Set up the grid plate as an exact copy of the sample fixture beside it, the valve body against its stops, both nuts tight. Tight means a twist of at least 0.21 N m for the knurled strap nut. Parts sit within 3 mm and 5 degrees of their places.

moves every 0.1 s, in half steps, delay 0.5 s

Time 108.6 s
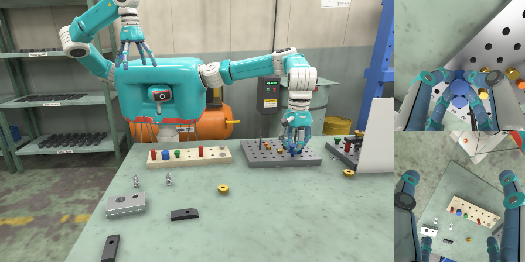C521 R445514471500600500597500478126t500427623i572500623m500572623r428500623e384493493 L576579423500600500400500499020t500517623i517500623m500483623r483500623e588519494

L500500502i478503488m501522487r521503488
L500506502i478503488m501522487r521503488
L500508502i478503488m501522487r521503488
L500508502i478503488m501522487r521503488
L500508502i478503488m501522487r521503488
L500506502i478503488m502522487r521503488
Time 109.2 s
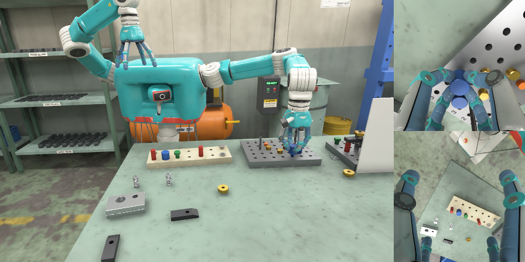C521 R445514471500600500597500478126t500427623i572500623m500572623r428500623e384493493 L576580423500600500400500499020t500517623i517500623m500483623r483500623e588519494

Li478503488m502522487r521503488
L500498502i478503488m502522487r521503488
Li478503488m502522487r521503488
Li478503488m502522487r521503488
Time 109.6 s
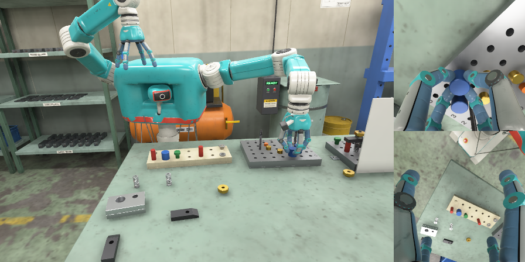C521 R445514471500600500597500478126t500427623i572500623m500572623r428500623e384493493 L576583423500600500400500499020t500517623i517500623m500483623r483500623e588520494

Lt500488494i483502491m501517490r516502491
Lt500496499i494501498m500506498r506501498
Lt500501500i501500500m500499500r499500500
Lt500502500i502500500m500498500r498500500
Lt500503500i503500500m500497500r497500500
Lt500504500i504500500m500496500r496500500
Lt500505500i506500500m500495500r495500500
L500496500t500503500i504500500r497500500
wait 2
